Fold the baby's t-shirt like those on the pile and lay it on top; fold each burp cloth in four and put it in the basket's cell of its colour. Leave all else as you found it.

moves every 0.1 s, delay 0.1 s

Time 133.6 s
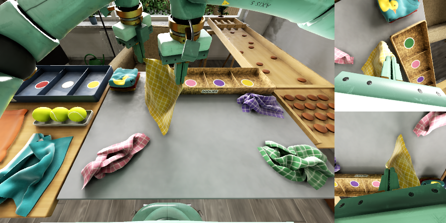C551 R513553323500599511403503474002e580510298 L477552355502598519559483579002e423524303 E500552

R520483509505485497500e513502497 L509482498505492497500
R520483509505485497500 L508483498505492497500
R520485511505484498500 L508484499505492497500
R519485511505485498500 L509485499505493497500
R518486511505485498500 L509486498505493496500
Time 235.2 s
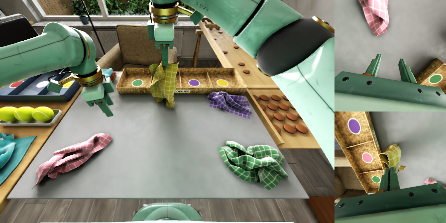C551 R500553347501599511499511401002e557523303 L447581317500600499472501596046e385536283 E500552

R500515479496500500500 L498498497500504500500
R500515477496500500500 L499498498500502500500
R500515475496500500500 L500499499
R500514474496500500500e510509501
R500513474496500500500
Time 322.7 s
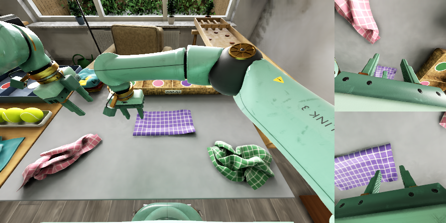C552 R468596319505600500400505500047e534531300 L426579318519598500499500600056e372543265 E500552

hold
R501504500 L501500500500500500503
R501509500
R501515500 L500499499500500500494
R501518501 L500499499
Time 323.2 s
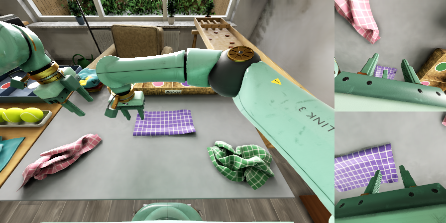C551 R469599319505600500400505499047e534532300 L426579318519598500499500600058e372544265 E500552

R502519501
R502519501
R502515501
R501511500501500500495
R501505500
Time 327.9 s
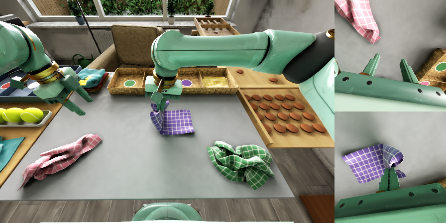C551 R495585321485599500401485500002e573527303 L426579318519598500499500600053e372544265 E500552

R510500500500500503500
R520502501500500505500
R526504501500500506500
R526506500500500506500
R525507500500500506500
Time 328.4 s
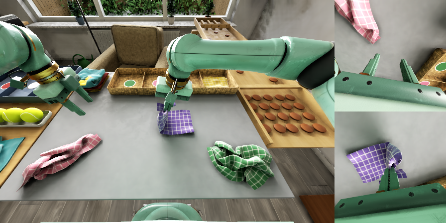C552 R503586321478598500402478500002e582530302 L426579318519598500499500600053e372543265 E500552

R526509500499500506500
R527513501499500507500
R527517500500500508500
R525519500500500508500
R523519500500500508500
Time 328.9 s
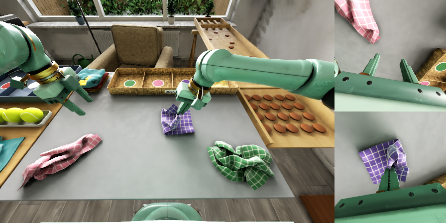C552 R517593321466594500406466500002e600539295 L426579318519598500499500600053e372543265 E500552

R518517500500500506500
R513514500500500505500
R508512500500500504500
R506510500500500504500
R503505500
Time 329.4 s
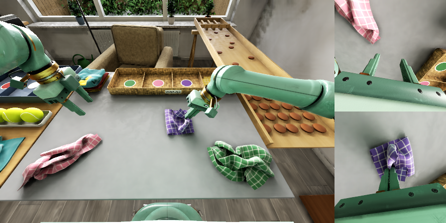C551 R524601322457590500410457500002e610547287 L426579318519598500499500600053e372544265 E500552

R501501500
hold
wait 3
R499499499
hold
hold
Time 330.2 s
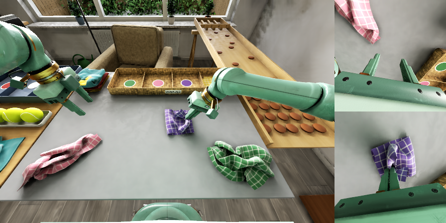C551 R524602322456590500410456500002e611549286 L426579318519598500499500600053e372544265 E500552

hold
R499499499500500504500
R499499499500500509500
R500498499500500513500
R500498499500500516500
R499497500500500517500
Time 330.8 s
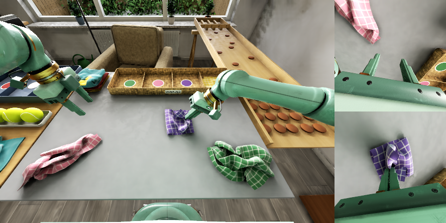C551 R524602321447584500416447500002e614551283 L426579318519598500499500600053e372543265 E500552

R499497500500500518500
R499496500500500517500
R499496499500500517500
R500496500500500518500
R500496500500500517500
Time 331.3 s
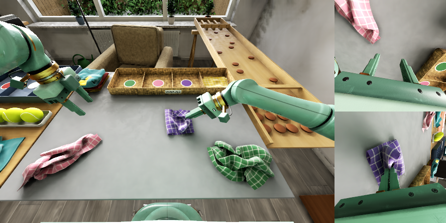C551 R524600321424565499435424499002e619559274 L426579318519598500499500600053e372544265 E500552

R500496500500500514500
R500497499500501510500
R500499499
hold
hold
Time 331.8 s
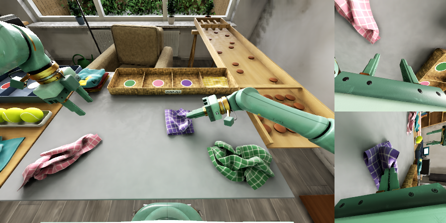C551 R524599322412547500453412500002e621566269 L426579318519598500499500600053e372543265 E500552

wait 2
R500500499500500499500
R502504499500500493500
R505506500500500488514
R503503500500500490511
R500498500500500495514
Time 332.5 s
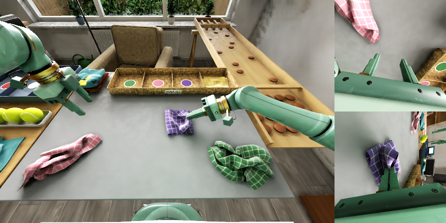C551 R524601322416555500445416500011e621563271 L426579318519598500499500600053e372544265 E500552

R498495499
R498493499500500500517
R498493499
R498494500
R498496500
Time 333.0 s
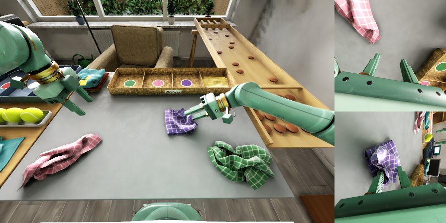C551 R524599322419558500442419500036e621561272 L426579318519598500499500600053e372544265 E500552

hold
hold
hold
R506500499
R512501499
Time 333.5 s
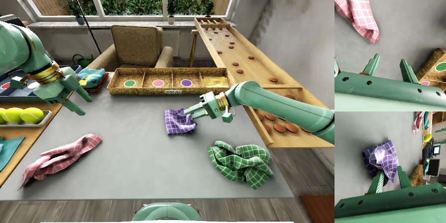C551 R524598322419558500442419500036e620561272 L426579318519598500499500600053e372544265 E500552

R517500499
R519499500
R519497500
R518495500
R511495500
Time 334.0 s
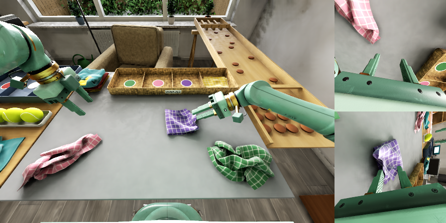C551 R533597322419558500442419500036e624560268 L426579318519598500499500600053e372544265 E500552

hold
R500499499
hold
R500499499501499500504 L501499500
R501497499503497498500 L506499499
R502495498505496496500 L512500498500500500504
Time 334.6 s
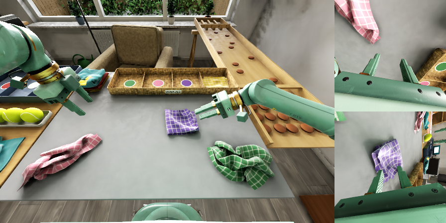C551 R535596322419558500442419499040e625559267 L426579318519598500499500600053e372544265 E500552

R502492497507494494500 L519500497
R502491496508492492500 L524500496
R502489497509490491500 L526500496500500500497
R502490497510490491505 L527501496
R502492496510491491500 L526501496
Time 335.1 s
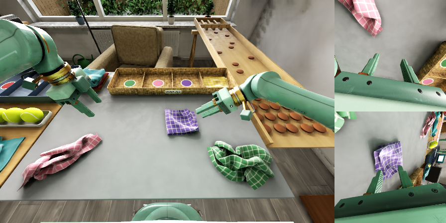C551 R536593320426567498434427482040e625555268 L436579317518598500499500600054e375544270 E500552

R502493496510491491500 L526502496
R501494497509490491500 L526502496
R501496497509490491500 L526503496
R501498496509489492500 L525503496500500500504
R501498495508488494505 L526503496
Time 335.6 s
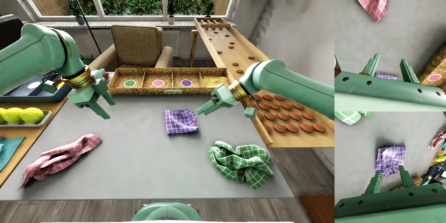C552 R537589319438579499429443459045e624551271 L450580315518598500499501600054e381545278 E500552

R500499495507487494500 L526503496
R498499495507487494500e494494509 L526503496
R497499496507487494500 L525503496
R497500495506487494500 L526503495
R497500495506487494500 L526504496500500499503e518506514
